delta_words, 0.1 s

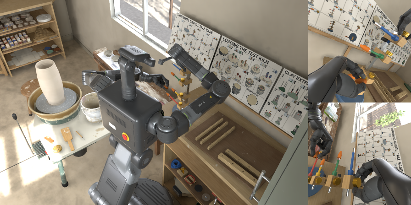R 178 923 1327, 45 89 5, -12 0 99, 20, tips 15 29 125, 25 66 125, 6 63 125, -10 43 56, -22 42 51. L 74 1110 1383, 59 31 -75, -80 14 -58, 8, tips 15 -35 124, 24 -57 126, 6 -59 125, -10 -42 57, -22 -41 52. Base. Camera 1315, 0 67 74, 100 0 0

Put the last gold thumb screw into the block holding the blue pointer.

R down 1 near 2 tipnear 1 ccw 24 open 5t500497500i500502500m500503500r500500500l500500500 L right 1 tipaway 0 close 8t502491497i499506498m500504498r500500501l500500500 B500500500
